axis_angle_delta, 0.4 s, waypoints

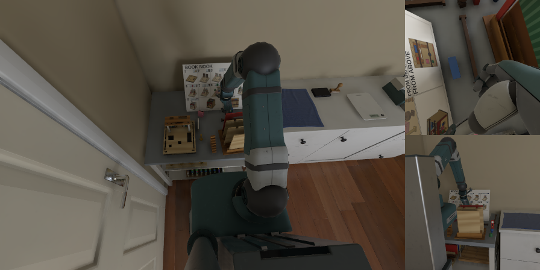R 636 20 878, 58 36 -73, -56 -47 -68, 69, tips 25 -14 123, 23 70 99, 5 72 105. Base. Head -3 61. Camera 5 169 1651, 48 -3 -88, -6 -100 0

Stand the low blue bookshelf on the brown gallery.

position: 2.0 -6.1 -2.6; rotation: 0.06 0.24 -0.97 28.5; gripper: 6.8; thumb: -1.1 0.2 0.0; index: 0.0 0.0 0.0; middle: 0.0 0.0 0.0
base: 0.0 0.0 0.0
head: 0.1 0.0
